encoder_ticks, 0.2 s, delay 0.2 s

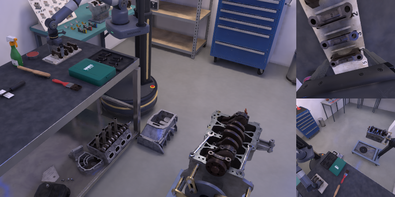R joints -15 70 44 0 66 -14, 667 164 846, 0 0 -100, -48 88 0, 110. Torso joints 530. Base. Camera 1088 2161 1864, -42 -69 -60, -86 51 2
1876,2848,2548,2046,2794,1894,110,530,0,0,2048

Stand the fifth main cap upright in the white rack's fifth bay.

1877,2827,2550,2046,2814,1893,110,530,0,0,2048
